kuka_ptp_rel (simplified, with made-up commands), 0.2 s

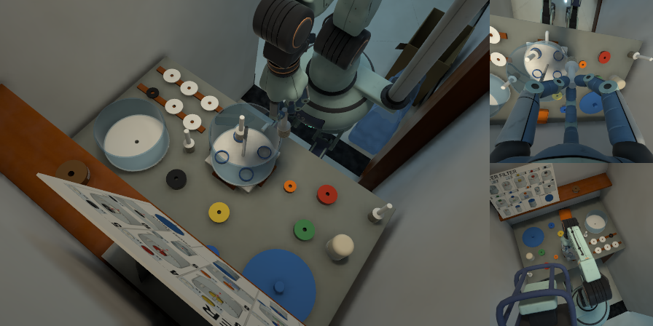R joints 1 -14 108 7 81 -72, 299 24 275, -11 12 -99, 36 93 7, 9, tips 0 -11 146, 12 7 146, -10 5 146. Torso joints 155. Base. Camera 713 192 916, -36 -22 -91, -62 79 6

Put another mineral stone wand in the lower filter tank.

PTP_REL {A1 4.74, A2 2.85, A3 -0.67, A4 1.13, A5 -0.65, A6 -9.22}
GRIP(0.0)
